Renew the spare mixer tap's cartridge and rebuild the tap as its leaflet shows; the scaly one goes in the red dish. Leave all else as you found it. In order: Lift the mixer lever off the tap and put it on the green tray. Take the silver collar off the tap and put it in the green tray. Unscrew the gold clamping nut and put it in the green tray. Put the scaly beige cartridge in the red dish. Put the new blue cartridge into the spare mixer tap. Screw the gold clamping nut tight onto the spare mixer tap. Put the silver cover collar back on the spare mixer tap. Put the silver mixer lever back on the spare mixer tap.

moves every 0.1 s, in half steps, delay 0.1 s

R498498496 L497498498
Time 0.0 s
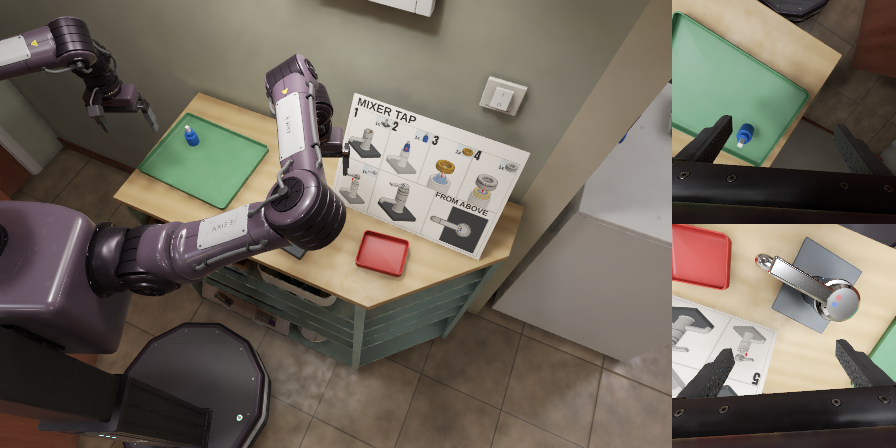C562 R488715397500600501400500500110e489636323 L368718430500600500400500499110e308641387

R498494496 L498494496
R497482498e498484506 L498484496e506488502
R497468498e500468507 L498470496e506472502
R498456496e498458506 L497458498e506460502
R498448496e497454505 L497448498e507456500
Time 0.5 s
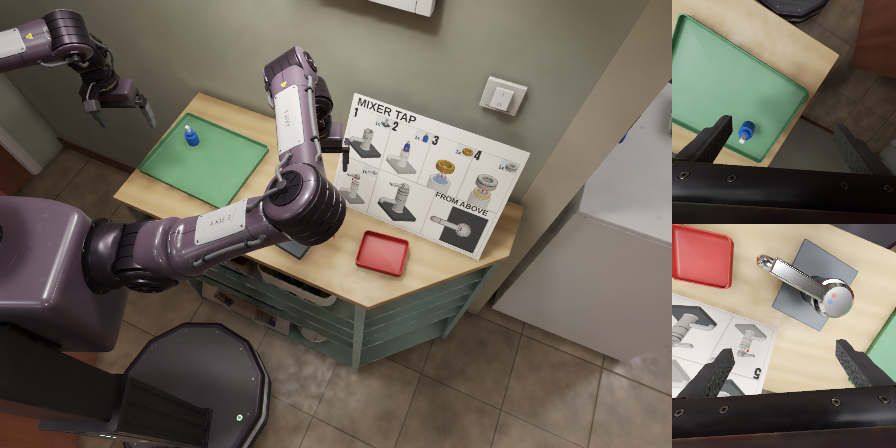C562 R487710397500600500400500500110e489633323 L368713430500600500400500499110e308637387

R499448497e497454505 L499448497e507458500
R499454497e498456506 L499454497e507460500
R498458496e498458506 L497460498e507462500
R497460498e498460506 L497462498e506462502
R497460498e500460507 L498460496e506462502
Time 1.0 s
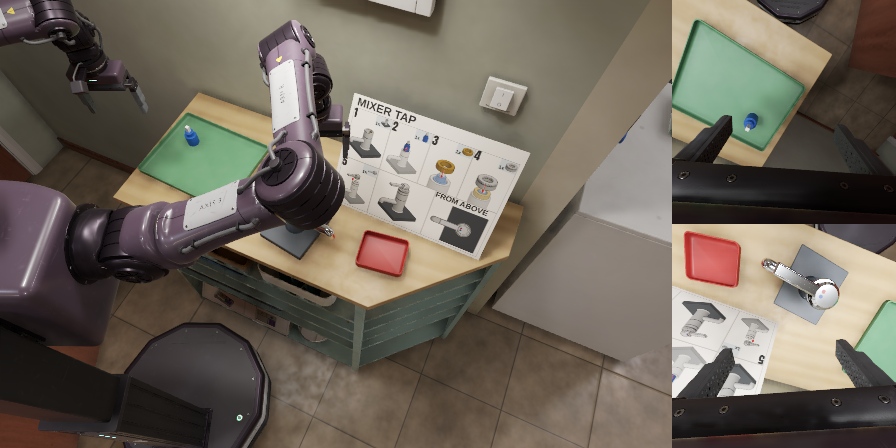C562 R488698397500600501400500500110e489621323 L368700430500600500400500499110e308625387

R498460496e500458507 L498460496e506462502
R498458496e498458506 L498458496e506462502
R498458496e498460506 L497460498e506462502
R498466496e501464506 L497468498e505466503
R498482496e503476507 L497482498e505478503
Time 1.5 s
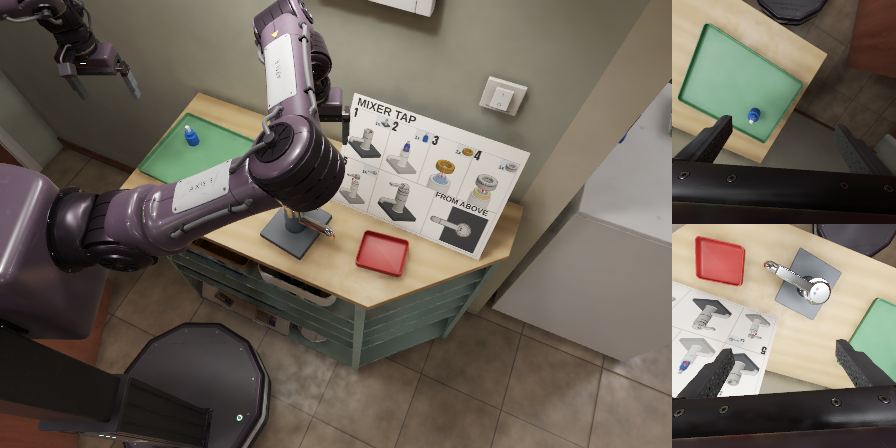C562 R488687397500600501400500500110e489609323 L368689430500600500400500499110e308614387

hold
hold
hold
hold
hold
L498498496 B500498499
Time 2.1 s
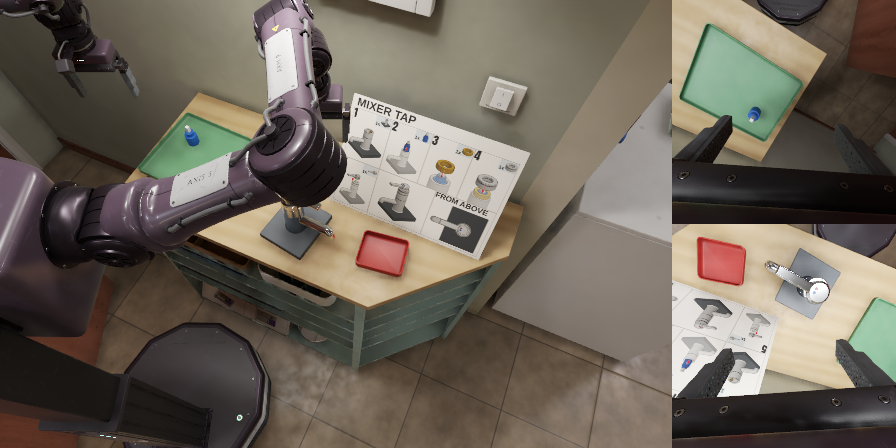C562 R488686397500600500400500500110e489607323 L368688430500600500400500499110e308611387

B500494494
R499498497 B499487488
B499479481
B499472475
B498466470
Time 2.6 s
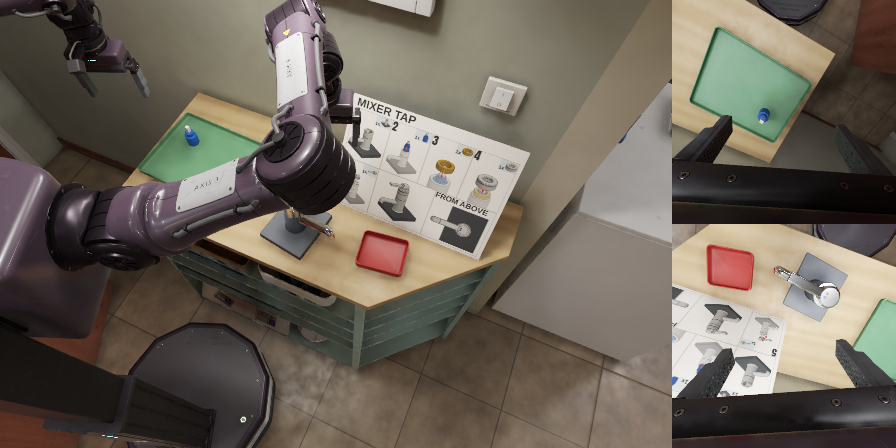C562 R495685393500600500400500504110e495607319 L377688430500600500400500502110e317611389

B497461466
B497457461
B497453457
B496450455
B496448454
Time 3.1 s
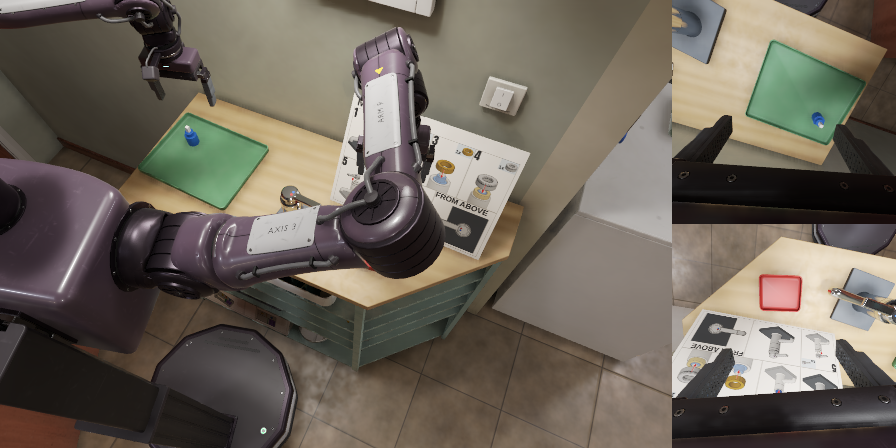C562 R530685371500600500402500518110e519607298 L418688425500600500401500516110e352611393

B496447452
B496447452
B495447453
B496449454
B496452456
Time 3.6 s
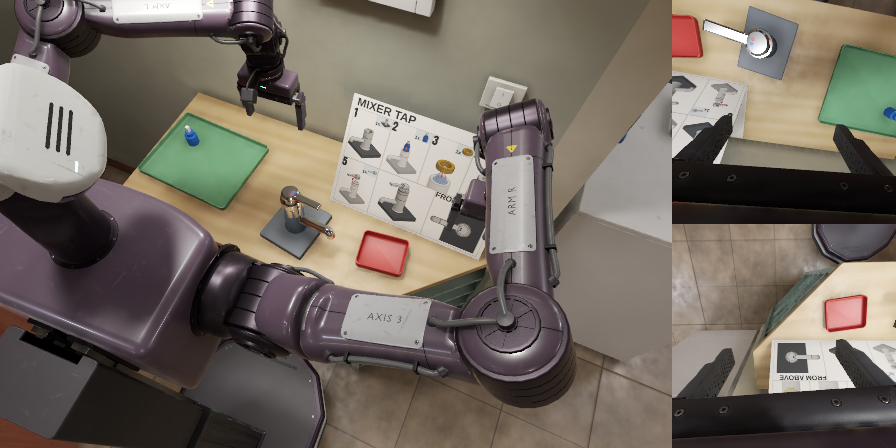C562 R573686333500600501407499537110e549607260 L474688407500600500407500536110e407611389

B497456460
B497460464
B498465469
B499471474
B499477479
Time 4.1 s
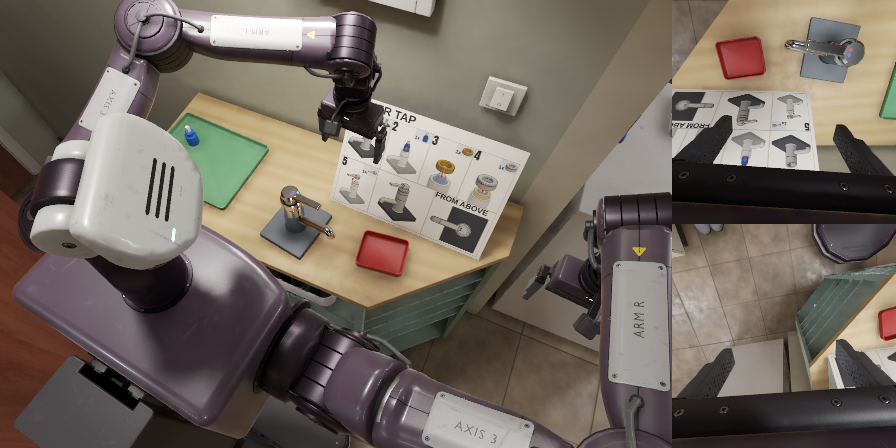C562 R598686301500600501413499550110e563607235 L511688389500600500413500549110e439611382

B499484485
B499491492
hold
hold
hold
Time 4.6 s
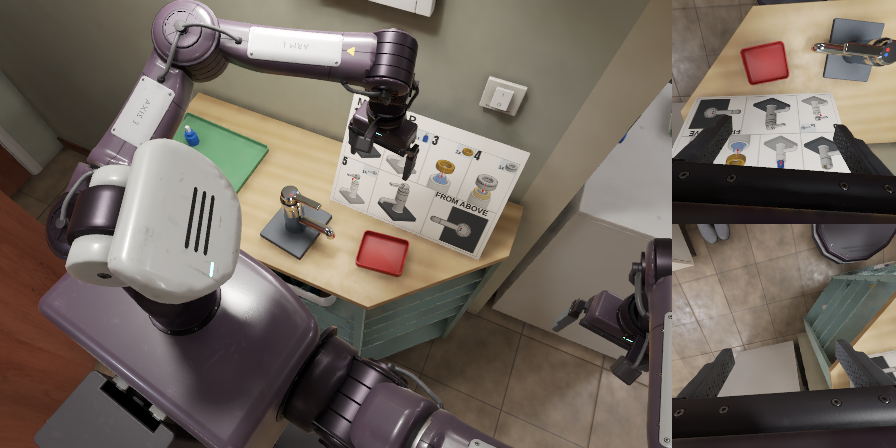C562 R604686291500600501415499553110e566606228 L520688383500600500415500552110e446611379

hold
hold
hold
hold
hold
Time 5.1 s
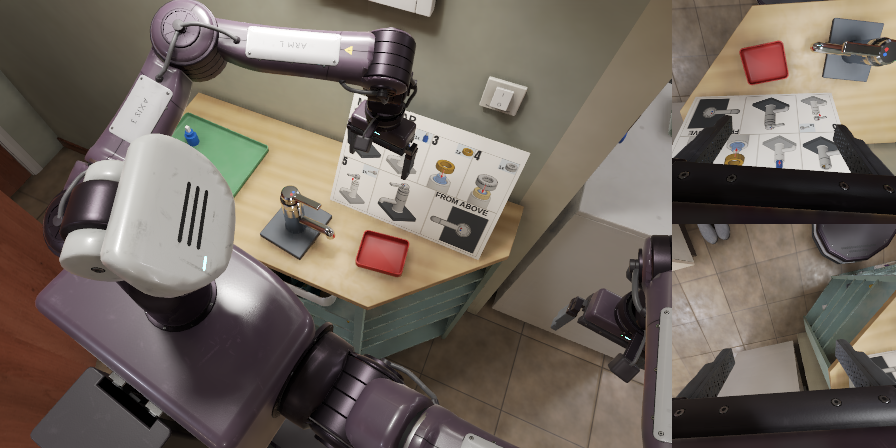C562 R604686292500600501415500553110e566607229 L520688383500600500415500552110e446611379

hold
hold
E504500
E520500
E547499
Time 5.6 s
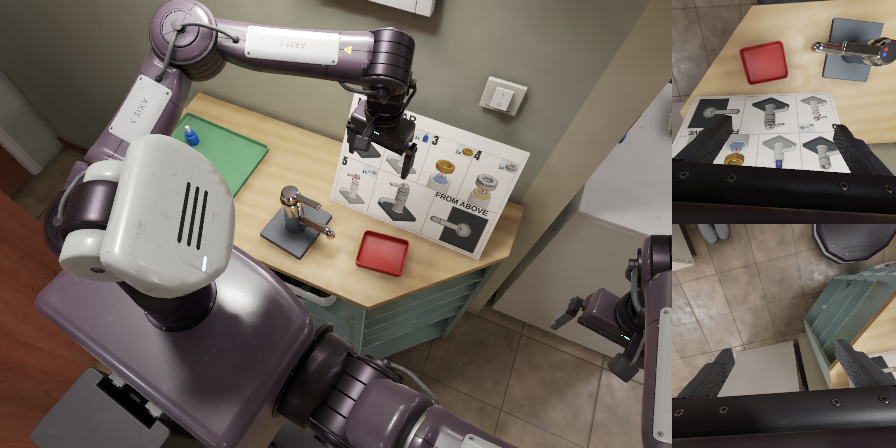C562 R603685292500600501415500553110e566607229 L520688383500600500415500552110e446611379

E578499
E608498
E632498
E648498
E655498
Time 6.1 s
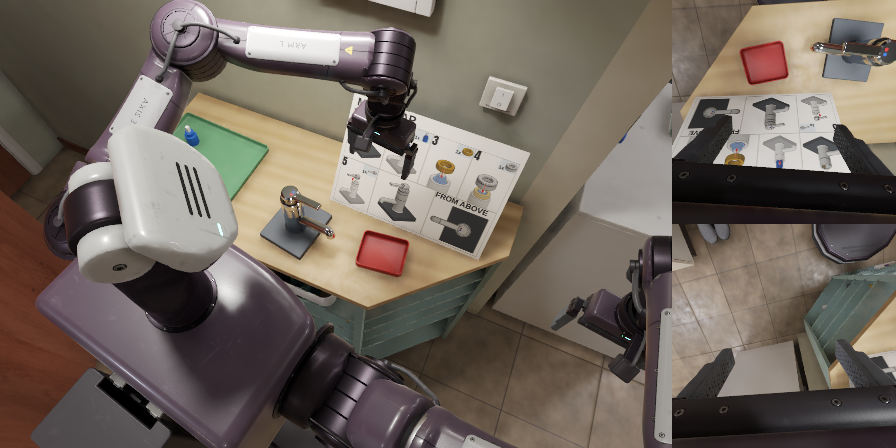C562 R604685292500600501415500553110e566607229 L520688383500600500415500552110e446611379

E654498
E644498
E625498
E598499
E566499
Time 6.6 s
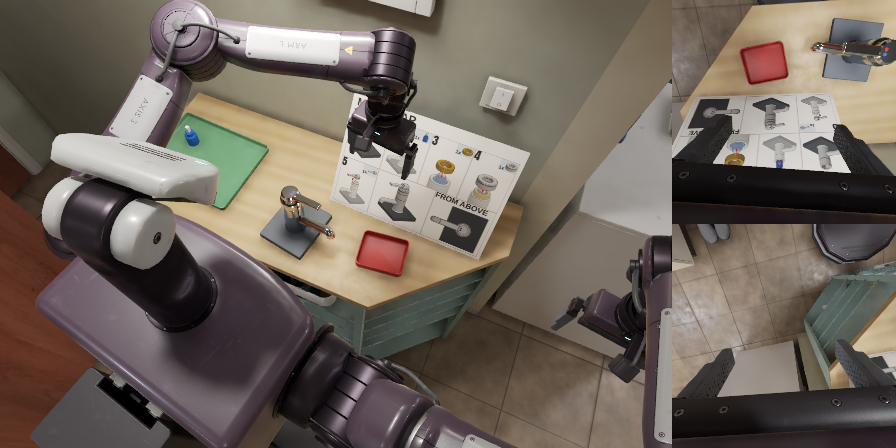C562 R604685292500600501415500553110e566607229 L520688383500600500415500552110e446611379

hold
hold
hold
hold
hold
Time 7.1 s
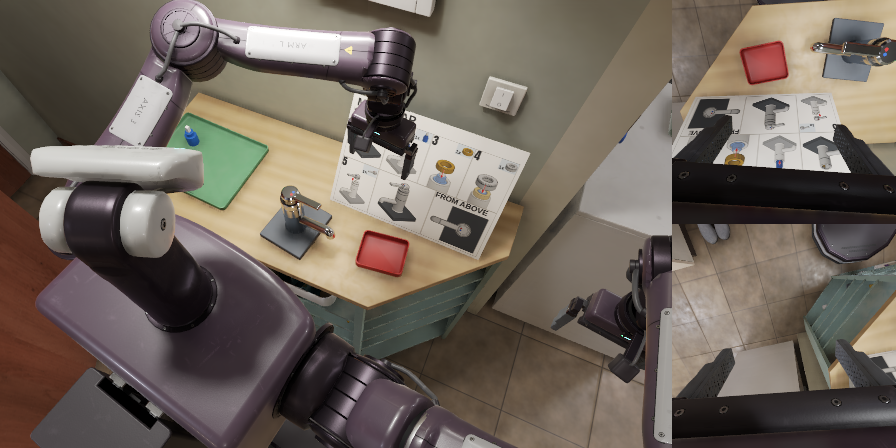C562 R604685292500600501415500553110e566607229 L520688383500600500415500552110e446611379

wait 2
L488492501500508500500e498488494
L476488501500520500489e484472493
L454504506500540500500e464462498
L434526509500560500481e448462503
L425536512500570498500e442476509
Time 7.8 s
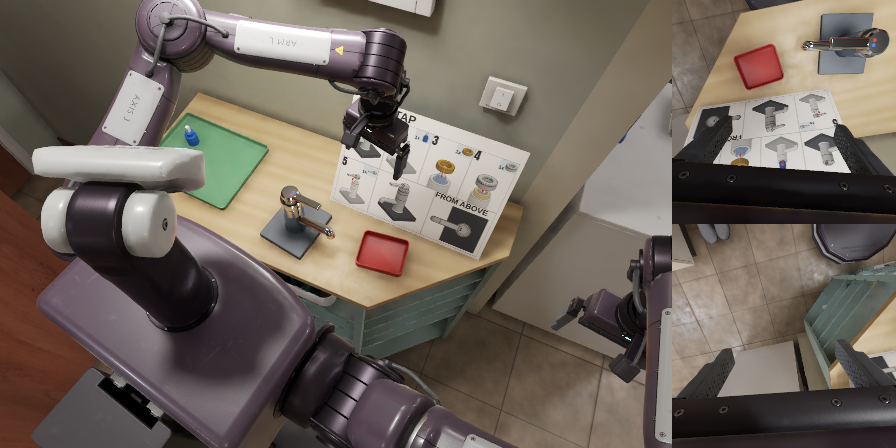C562 R604685292500600501415500553110e566607229 L515688384500600500425500566110e441605378

L423538512498572500476e443490515
L423538512498572500500e447496515
L424538510500572500492
L424538510500572500500
L424538510500572500492
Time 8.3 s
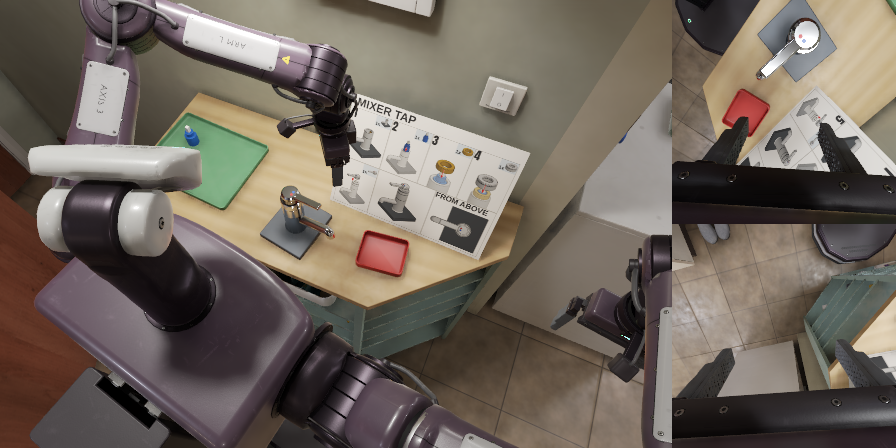C562 R603685292500600501415500553110e566607229 L494699387500600499484501599074e424601382

L426536510500570500500e447520517
L432534509500566500496e445536523
L446528509500552500500e455532518
L462518506500534500500e473522511
L480508503500516500500e488512505
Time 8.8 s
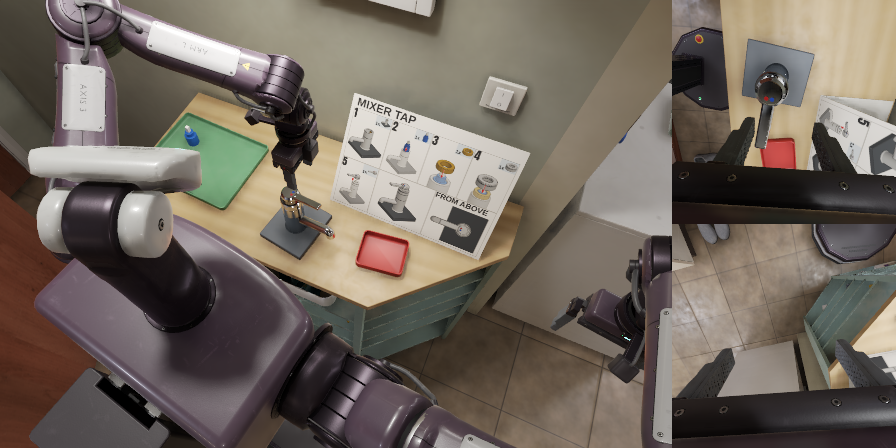C562 R603685292500600501415500553110e566607229 L476709390500600499548501588062e407608386

L494502498500506500500e500504502
L498498498e504502502
hold
L494502498
L486522493
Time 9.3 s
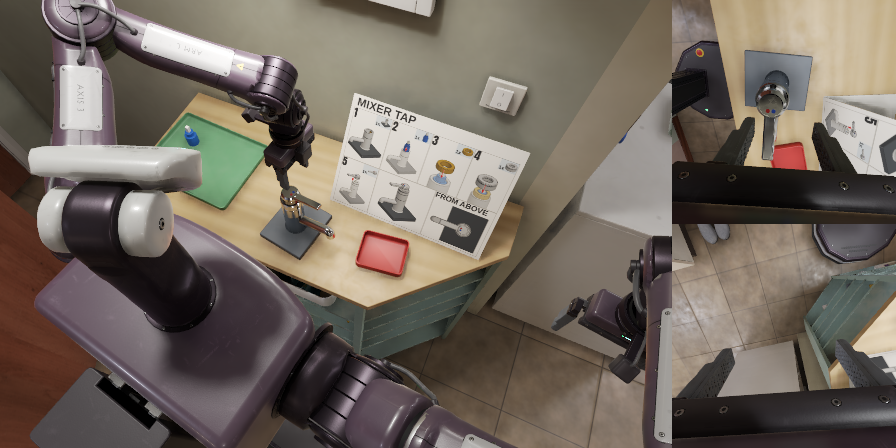C562 R604685292500600501415500553110e566607229 L475710390500600499552501585062e406609387

L477542485e491540516
L479552483
L483554487500502500500
L490548495
L496540498
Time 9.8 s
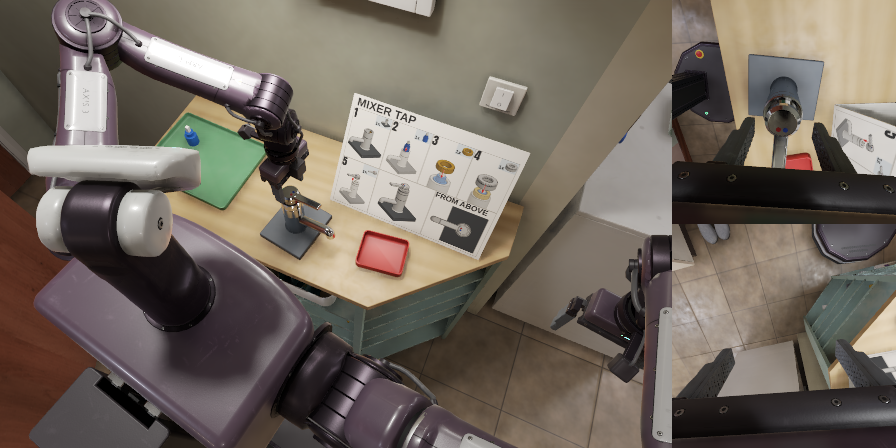C562 R603685292500600501415500553110e566607229 L470722387500600499553501585062e405618390

L498522498
hold
hold
L496498500502500500467
hold
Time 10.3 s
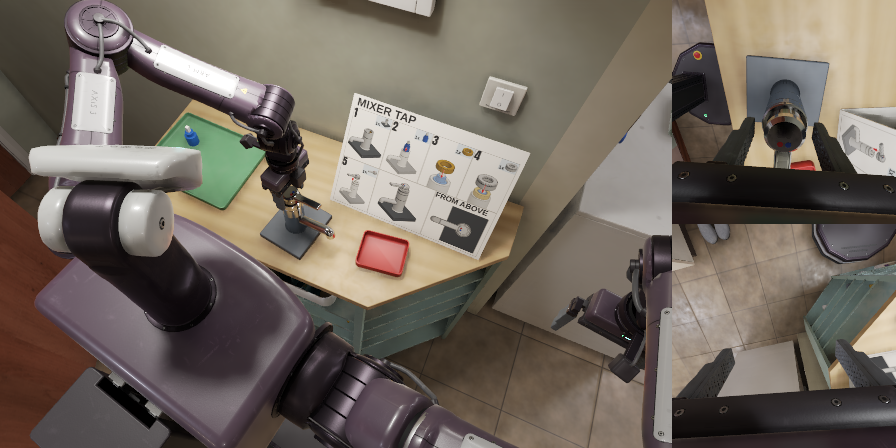C562 R604685292500600501415500553110e566607229 L470726387500600499553501585062e406619391

hold
hold
hold
hold
hold
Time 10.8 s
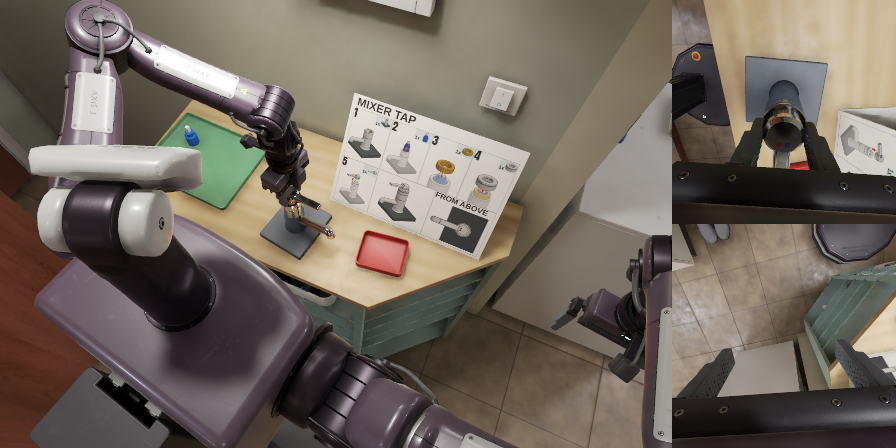C562 R604685292500600501415500553110e566607229 L471726387500600500553500585041e406619391

hold
hold
hold
L494498496
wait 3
L494474496
L490450499
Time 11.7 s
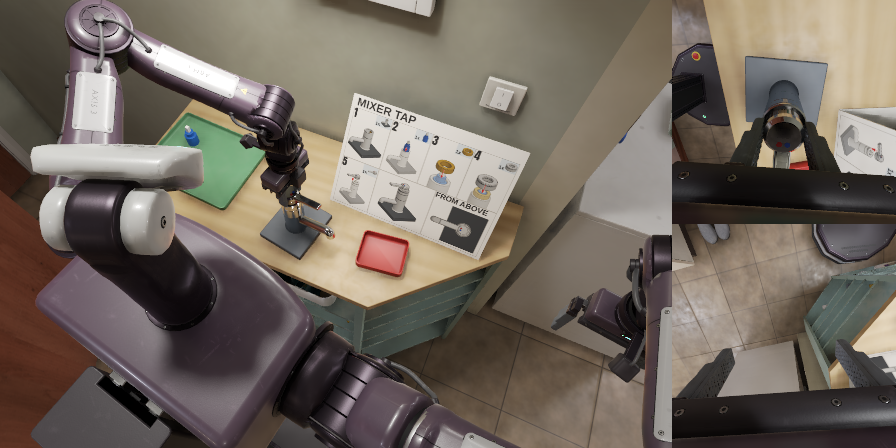C562 R604685292500600501415500553110e566607228 L471726387500600500553500585041e406619391

L474444507498502498500
L457458518500504498500
L434484535500508500500
L414510548500510500500e423530488
L407526553500510500500
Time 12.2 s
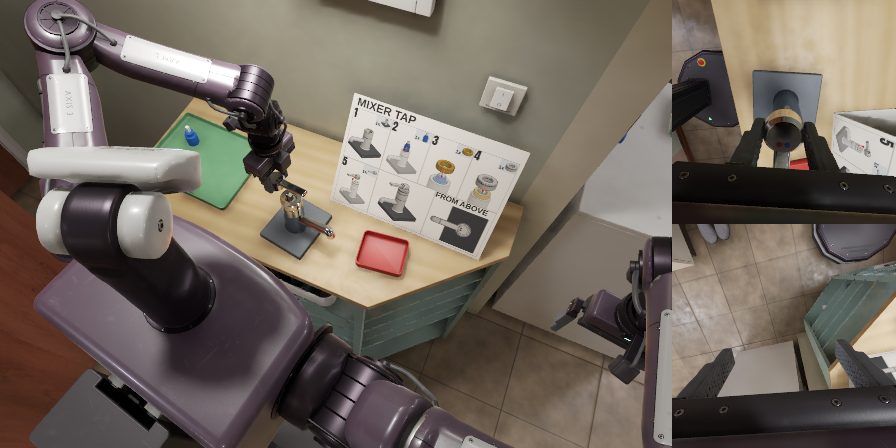C562 R603685292500600501415500553110e566607229 L461716391500600500556500583041e393616387

L406532549500510500500
L408536547500512502500e433546479
L410540545502512502500
L410544545502512500500e443548473
L412546547500512500500e449546473
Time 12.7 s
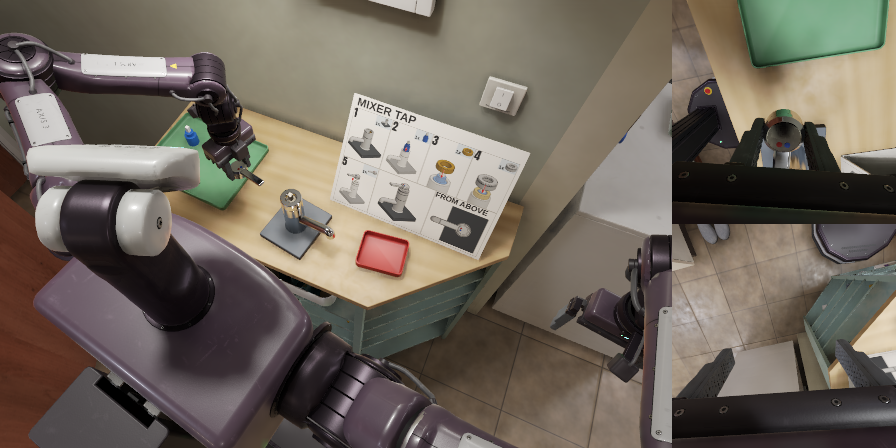C562 R603685292500600501415500553110e566607229 L436726405500600499565501576041e371629381

L414548546500512500500e461546476
L416546546502512500500e469536478
L414546544502510500500e475526481
L416546544502510500500e485522489
L416548542500512500500
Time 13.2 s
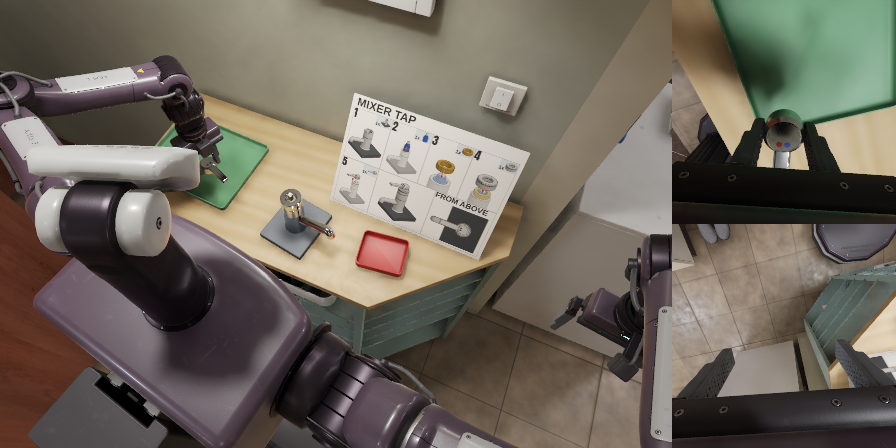C562 R603685292500600501415500553110e566607229 L412739418500600499573501569041e360640374

L420546540500512500500
L437548531502508500500
L459552520502506500500
L480552509
L496548500
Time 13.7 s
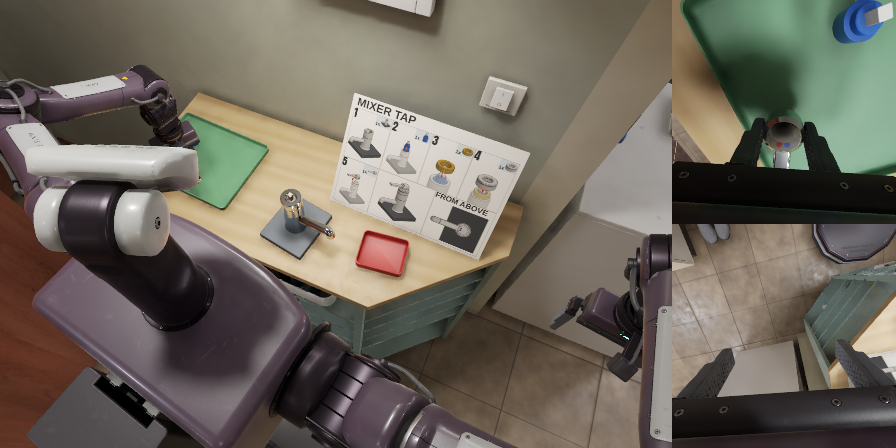C562 R603685292500600501415500553110e566607229 L392755428500600499579501562041e361644375

L502536496
L500522496500500500521
L500510496
hold
hold
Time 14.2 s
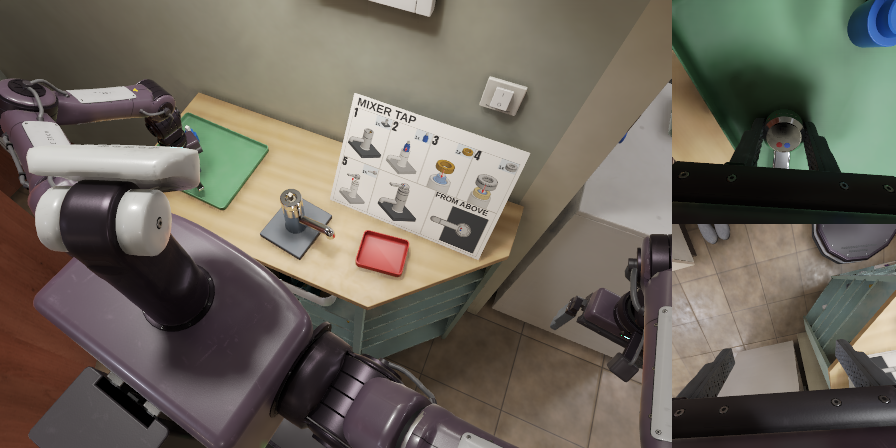C562 R603685292500600501415500553110e566607229 L392763428500600499579501562041e364646377

hold
hold
hold
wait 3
L502496498
hold
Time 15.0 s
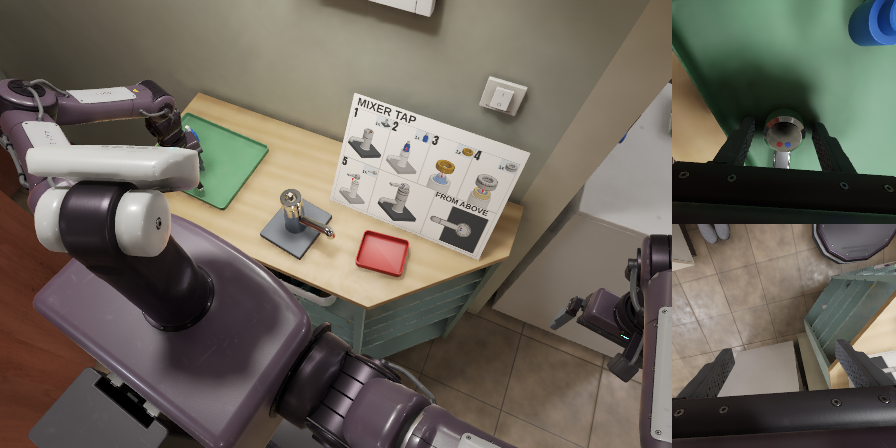C562 R603685292500600501415500553110e566607229 L392763427500600499579501562062e364646377

hold
hold
L500476498
L500450498
L500436498
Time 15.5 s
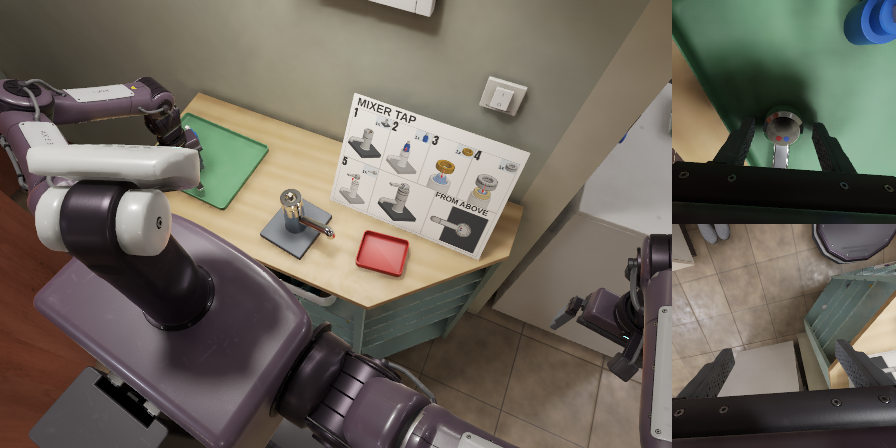C562 R603685292500600500415500553110e566607229 L393759428500600499579501561062e363645376

L502434496
L517438489500506500500
L535446478500514500504
L558456467500524500500
L578462460500530502500
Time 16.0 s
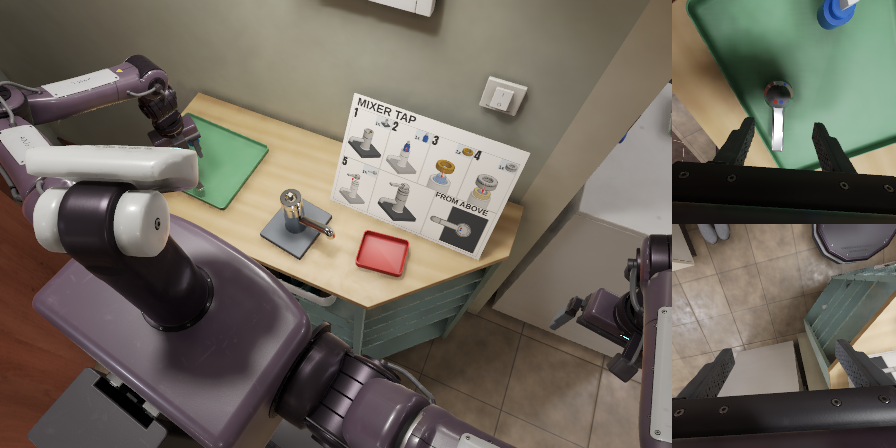C562 R603685292500600501415500553110e566607229 L399743424500600500583500555062e357643371

L586466454500534502500
L586466452500534500500
L584466452498534498500
L584466452498534500500
L586466452500534500500e546480536
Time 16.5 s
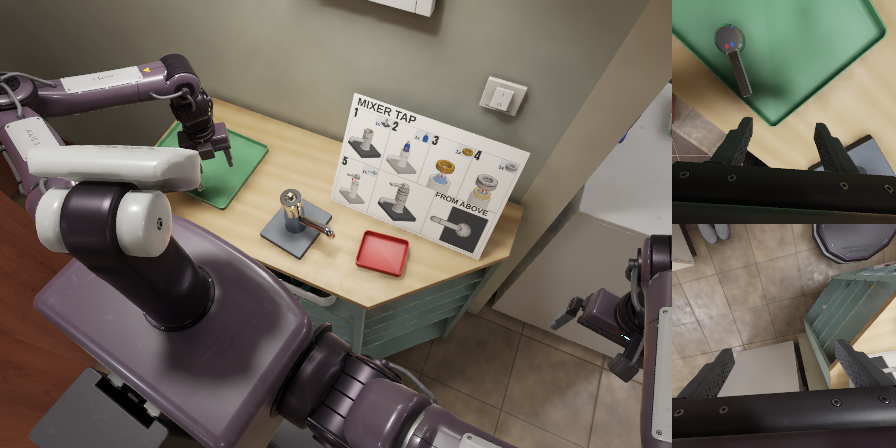C562 R603685292500600501415500553110e566607229 L422733412499600500597501526066e362641375

L586466452500534498500e552476535
L586466450498536500505e556476537
L586468450500536500503e568468537
L588470450500536498500e580460534
L588474450498538500500e586456532
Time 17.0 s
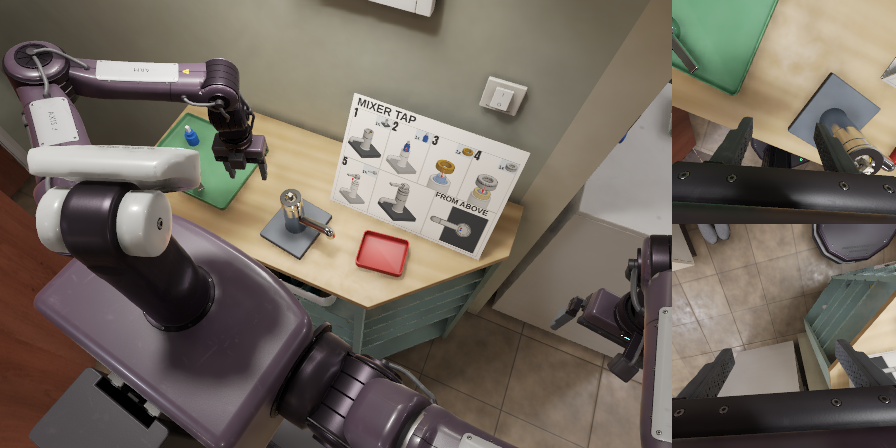C562 R603685292500600500415500553110e566607229 L447724399499600500600501491066e376634385

L588480450498534500500e592464527
L582486452500528498500e587478520
L562492463500520498500e569484511
L541498476500514500500e548494508
L517498489500508498500e526498503
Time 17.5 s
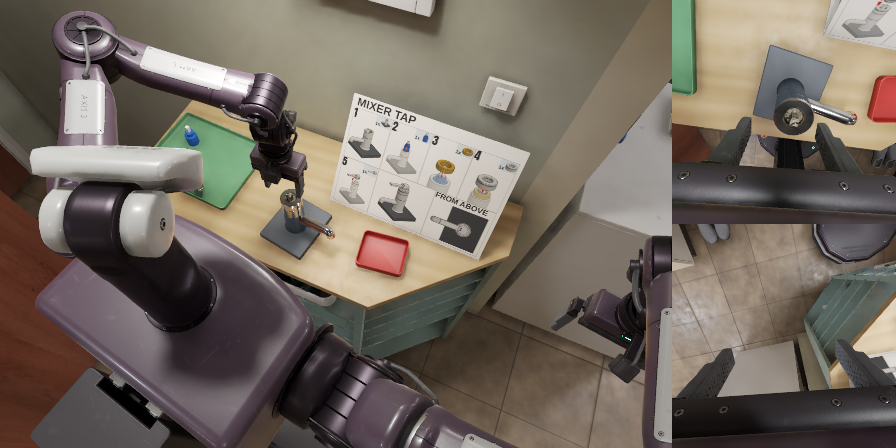C562 R604686292500600501415500553110e566607229 L469721387499600500594501465069e399625391

L502498496e506502502
hold
L496500500500500500500
L498504500
L498524498
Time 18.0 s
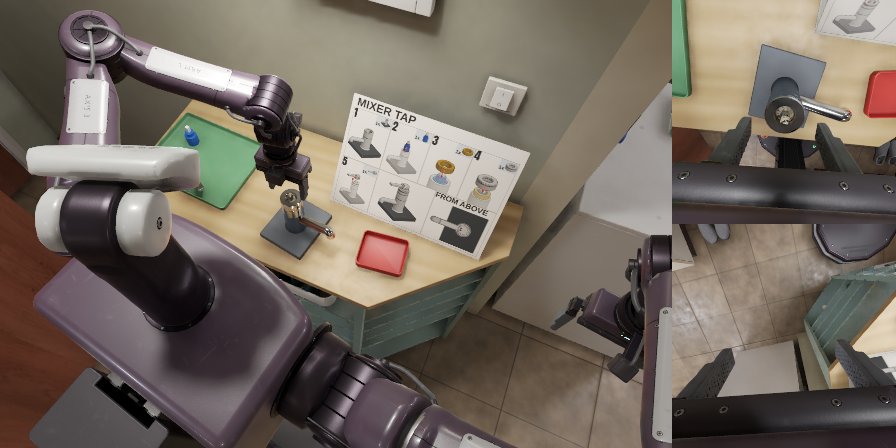C562 R603685292500600501415500553110e566607229 L470720386499600500593501463069e401625392

L498544498
L498548500
L496540500
L496522500
hold
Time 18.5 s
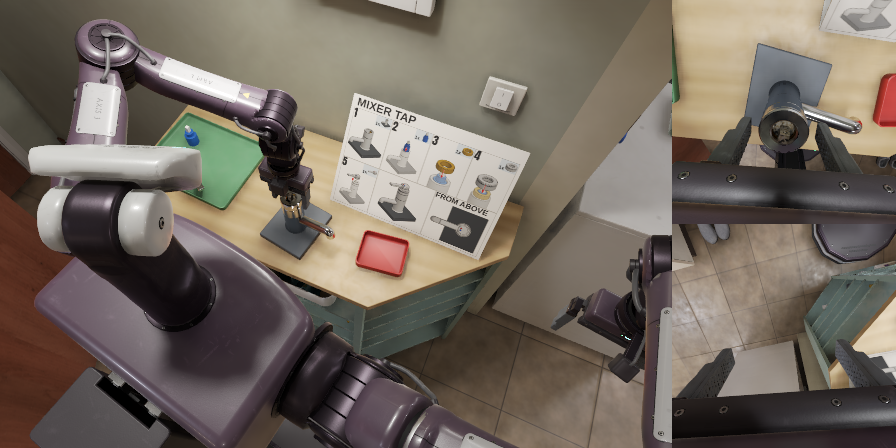C562 R604685292500600501415500553110e566607229 L471731386499600500593501463069e404630393

L498500498
L498500498500500500470
hold
hold
hold
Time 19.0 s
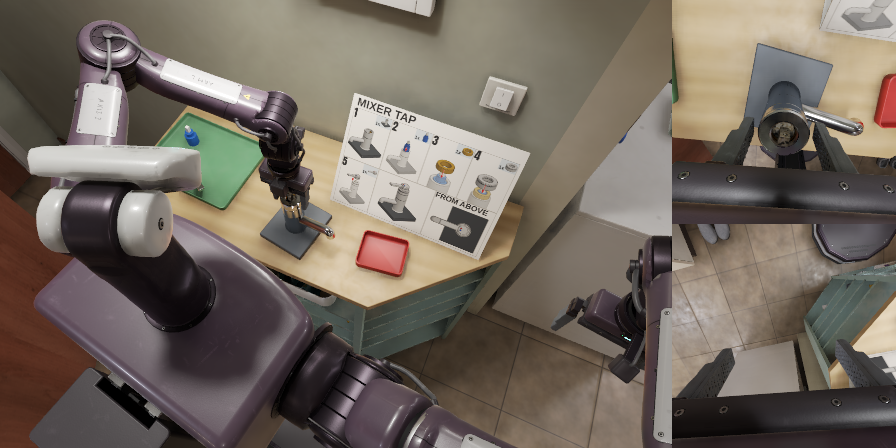C562 R604685292500600501415500553110e566607229 L471732386499600500593501463056e404631393

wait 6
L496500500
hold
hold
L494476500
L494452500
L494436500e490466493
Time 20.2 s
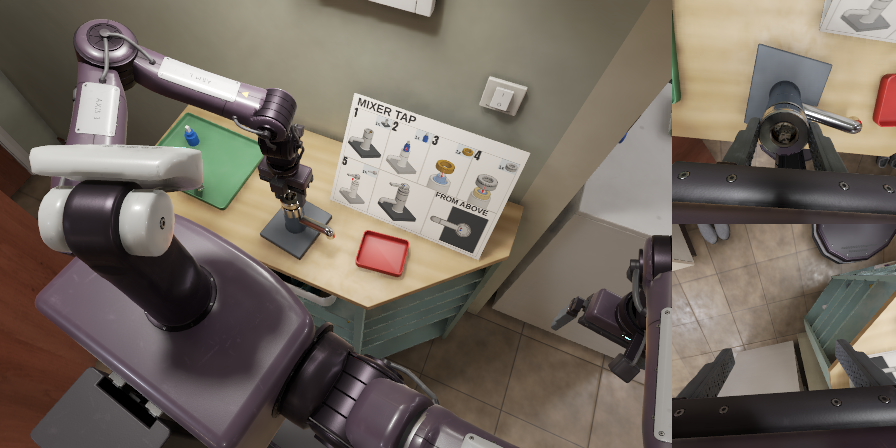C562 R604685292500600501415500553110e566607229 L470726387499600500593501463051e402628393

L492440504500502500500
L477460525500514500500
L460484550500526500500
L449512567500530500500
L442534573500532500500
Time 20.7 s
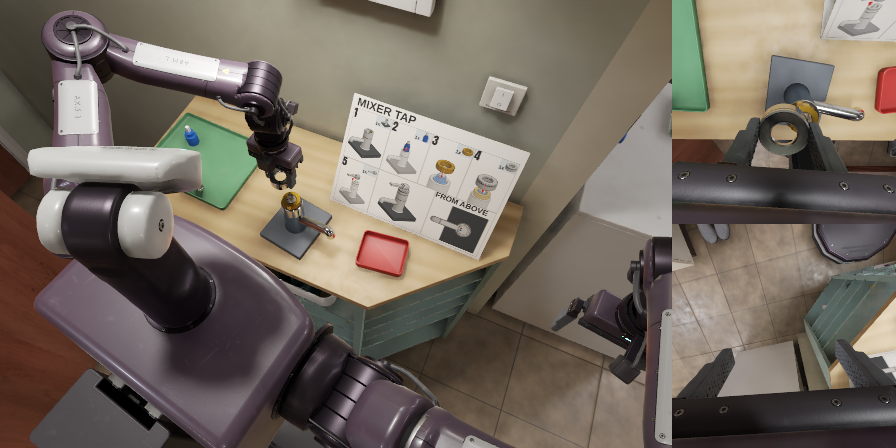C562 R604685292500600501415500553110e566607229 L465718394499600500587501451051e396624391

L440544573500538500500e468512494
L442546571500542500500
L444546571502542500500
L444548571502540500500e484534501
L446548571500538500500e490534503
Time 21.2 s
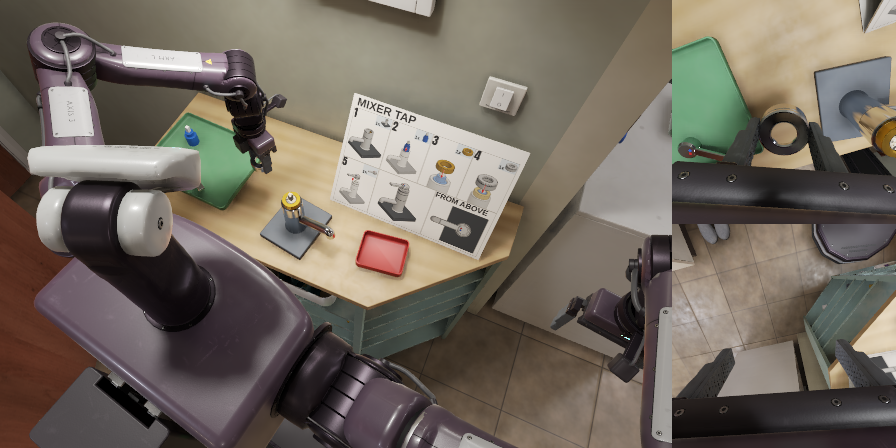C562 R603685292500600501415500553110e566607229 L447732416499600500560501420051e386631389

L444548571500538500500e494532502
L444548573502538498500e502532504
L444546571502538498500e504534504
L445544567502540500500e516532507
L449544563502538500500e522532509
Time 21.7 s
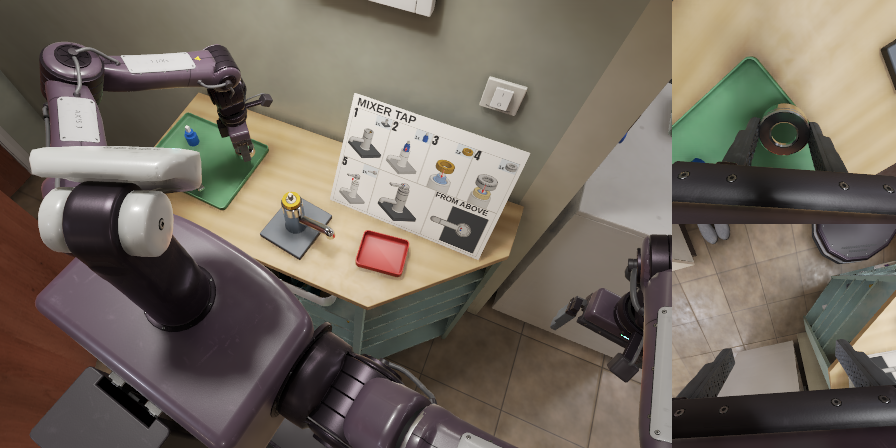C562 R603686292500600501415500553110e566607229 L433745435500600500531500405051e385638389

L464548546502526500500e526532509
L477556525500512500500e530536508
L493550510500506500500
L498542500502502500500
L498534496
